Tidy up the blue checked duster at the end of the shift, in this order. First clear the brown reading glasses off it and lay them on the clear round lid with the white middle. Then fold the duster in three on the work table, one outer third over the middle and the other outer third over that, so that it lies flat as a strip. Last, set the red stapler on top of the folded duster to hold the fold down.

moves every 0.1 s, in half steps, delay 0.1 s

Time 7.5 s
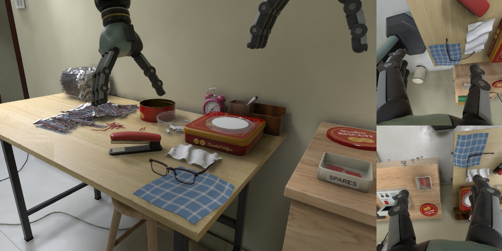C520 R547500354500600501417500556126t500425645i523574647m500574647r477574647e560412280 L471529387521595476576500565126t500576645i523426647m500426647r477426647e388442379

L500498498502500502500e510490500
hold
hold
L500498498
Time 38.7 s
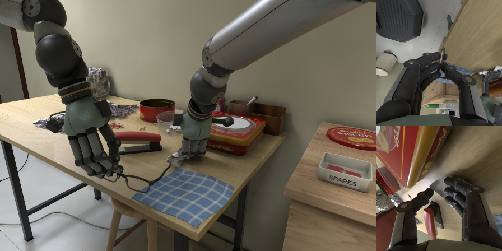C520 R503571413484581556516558420021t500479645i523519647m500519647r477519647e545479312 L463563364536593489530500595000t500511645i523495647m500494646r477498645e368472374

L494498490
Lt500492496i500500499m500507497
hold
L498498496
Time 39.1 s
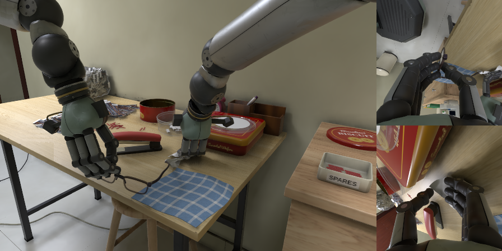C520 R503571413484581557516559421021t500479645i523519646m500519647r477519647e546479312 L462563363536593489530500595000t500511645i523495646m500494646r477498645e367472373

hold
Lt500491497i500504499
Ri500506502 Lt500490496r500501499
Rm500502500 Lt500487494i500505498m500508496r500502498
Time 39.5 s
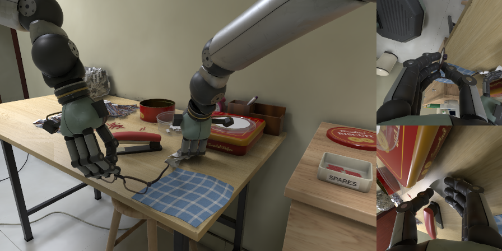C520 R503571413484581557516559421021t500479645i523519646m500519647r477519647e546479312 L462562363536593489530500595000t500511645i523495646m500494646r477498645e367472373

L498498496t500486494r500503498
Lm500509496
L498498494r500501500
hold
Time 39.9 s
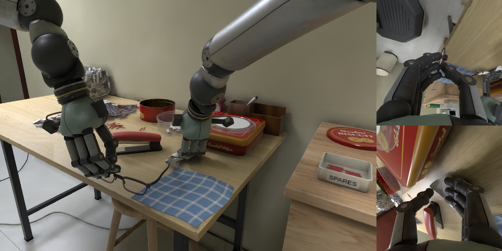C520 R503571413484581557516559420022t500479645i523519646m500519646r477519647e546479312 L462562363536593489530500595000t500510645i523496646m500494646r477500643e366472373

hold
L496498496
Ri500507502m500500501 L496498494
hold
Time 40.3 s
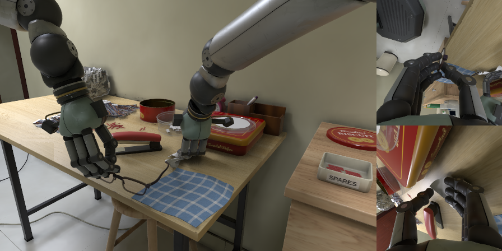C520 R503571413484581556516559420022t500479645i523519646m500520646r477519647e546479312 L462562362536593489530500596000t500510645i523496646m500494646r477501644e366472373

L498498494
hold
L498498494
L496498494
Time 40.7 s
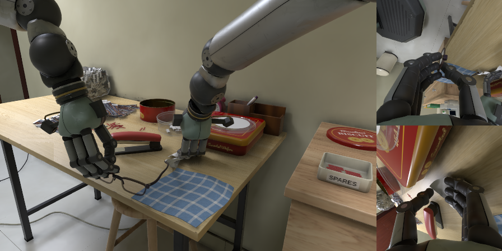C520 R503571413484581556516559420022t500479645i523519646m500519647r477519647e546479312 L462562362536593489530500595000t500510645i523496646m500494646r477501644e366472373

hold
Rm500500499 L498496494
L498496494
L498498494
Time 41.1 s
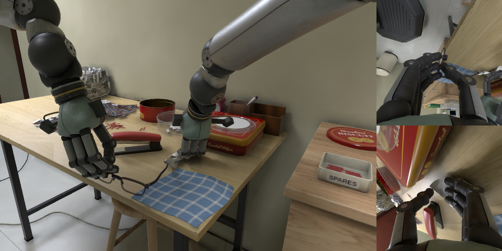C520 R503571413484581556516559420021t500479645i523519647m500519647r477519647e546479312 L462562362536593489530500595000t500510645i523496646m500494646r477501644e366472372

Rm500501500 L496498494
hold
L496498494m500508497
hold
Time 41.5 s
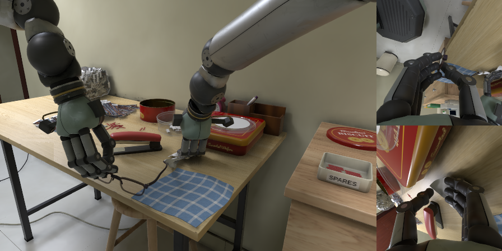C520 R503571413484581556516559420021t500479645i523519647m500518646r477519647e546479312 L461562361536593489530500596000t500510645i523496646m500494646r477501644e365472372

Rm500502501 L498498494
L498498494
L498498494
hold
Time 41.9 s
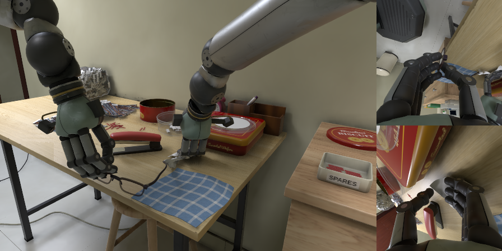C520 R503571413484581556516559420022t500479645i523519647m500519647r477519647e546479312 L461562361536593489530500595000t500511645i523496646m500494646r477501644e365472372

hold
R506506500 L498498494
R506508500 L496498494
L494498494
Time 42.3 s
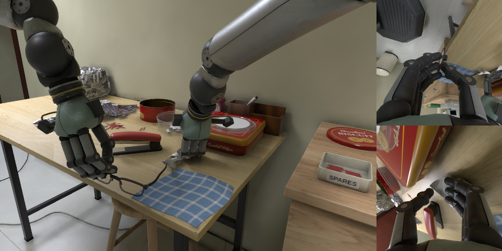C520 R503571413484581556515559420022t500479645i523519646m500520647r477519647e546479312 L461562361536593489530500595000t500511645i523496646m500494646r477501644e365472372

R506510500i500507503 L494498492
Rm500501500 L494498490t500486493
Rm500501500 L494498490
Rm500501500 L494498490
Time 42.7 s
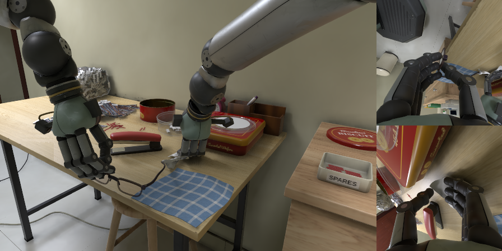C520 R503571413484581556515559420021t500479645i523518646m500519647r477519647e545479312 L460562360536593489530500596000t500511645i523496646m500494646r477501644e364472372

L494498490
Ri500509503 L492498490
L492498490
Ri500510503 L492498490
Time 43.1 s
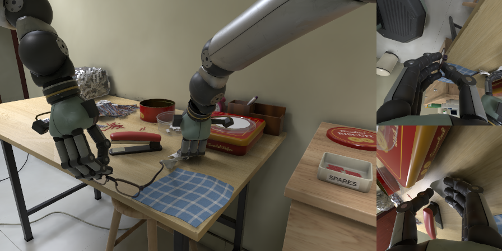C520 R503571413484581556515558420021t500479645i523518646m500519646r477519647e545479312 L459561359536593489530500596000t500511645i523496646m500494646r477501644e363472371

L492498488
L492498488
Ri500510503 L494498490
Ri500511503 L494498490
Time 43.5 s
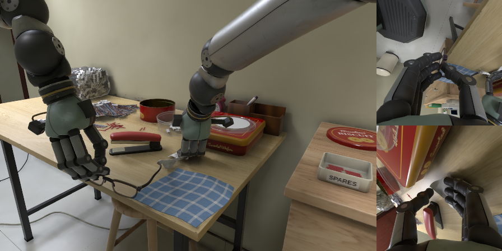C520 R503571413484581556515558420021t500479645i523518646m500519646r477519647e545479312 L458561358536593489530500596000t500511645i523496646m500494646r477501644e362472370

L492498488
L492498488
Ri500511503m500502501 L492498488
L492498490m500507497
